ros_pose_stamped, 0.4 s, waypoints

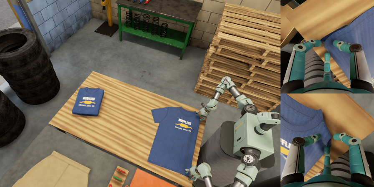R 335 -298 23, 20 0 -98, -98 0 -20, 39, tips 0 -28 147, 24 14 147, -24 14 147. L 333 307 22, 19 0 -98, 98 0 19, 39, tips 0 27 147, 24 -14 146, -24 -14 146. Base. Camera 681 802 1604, 18 -58 -80, -94 -34 4
right_pose: {position: {x: 0.3354, y: -0.2979, z: 0.0227}, orientation: {x: -0.704, y: 0.703, z: -0.068, w: 0.070}}
right_gripper: {position: 0.0395}
right_thumb: {thumb_x: 0.0000, thumb_y: -0.0279, thumb_z: 0.1471}
right_index: {index_x: 0.0239, index_y: 0.0138, index_z: 0.1466}
right_middle: {middle_x: -0.0240, middle_y: 0.0139, middle_z: 0.1469}
left_pose: {position: {x: 0.3326, y: 0.3074, z: 0.0222}, orientation: {x: 0.703, y: 0.704, z: 0.067, w: 0.069}}
left_gripper: {position: 0.0386}
left_thumb: {thumb_x: 0.0000, thumb_y: 0.0271, thumb_z: 0.1468}
left_index: {index_x: 0.0239, index_y: -0.0136, index_z: 0.1465}
left_middle: {middle_x: -0.0236, middle_y: -0.0137, middle_z: 0.1463}
base: {forward: 0.0000, left: 0.0000, turn_left: 0.000}

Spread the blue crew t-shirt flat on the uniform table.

right_pose: {position: {x: 0.3325, y: -0.2972, z: 0.0688}, orientation: {x: -0.706, y: 0.705, z: -0.049, w: 0.049}}
right_thumb: {thumb_x: 0.0000, thumb_y: -0.0277, thumb_z: 0.1471}
right_index: {index_x: 0.0235, index_y: 0.0138, index_z: 0.1467}
right_middle: {middle_x: -0.0243, middle_y: 0.0139, middle_z: 0.1469}
left_pose: {position: {x: 0.3304, y: 0.3067, z: 0.0695}, orientation: {x: 0.705, y: 0.707, z: 0.048, w: 0.046}}
left_gripper: {position: 0.0384}
left_thumb: {thumb_x: 0.0000, thumb_y: 0.0270, thumb_z: 0.1469}
left_index: {index_x: 0.0246, index_y: -0.0141, index_z: 0.1469}
left_middle: {middle_x: -0.0234, middle_y: -0.0135, middle_z: 0.1462}
base: {forward: 0.0000, left: 0.0002, turn_left: 0.000}
